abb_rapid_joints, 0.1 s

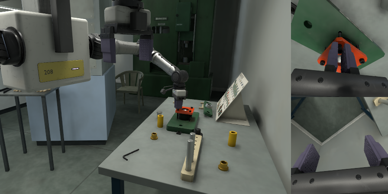R joints 107 33 -87 99 106 -100 86, 503 -125 1258, 0 0 -100, 30 96 0, 94. L joints 59 89 -86 104 83 -64 57, 366 548 935, 1 -1 -100, -64 76 -1, 11. Torso joints 412. Base. Camera 791 -517 1288, -50 82 -26, 85 52 1
T_ROB_R: MoveAbsJ [106.8,32.8,-86.7,99.2,106.0,-99.7,85.5], vmax, fine, tool0;
T_ROB_R: g_MoveTo 94.0;
T_ROB_L: MoveAbsJ [59.1,88.5,-85.5,104.1,82.9,-64.1,57.1], vmax, fine, tool0;
T_ROB_L: g_MoveTo 10.7;
Set_torso [411.6];
Set_base [0.0,0.0,0.0];

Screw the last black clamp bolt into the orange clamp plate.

T_ROB_L: MoveAbsJ [58.8,88.3,-85.7,103.8,82.8,-63.6,57.2], vmax, fine, tool0;
T_ROB_L: g_MoveTo 0.0;
Set_base [0.1,0.0,0.0];
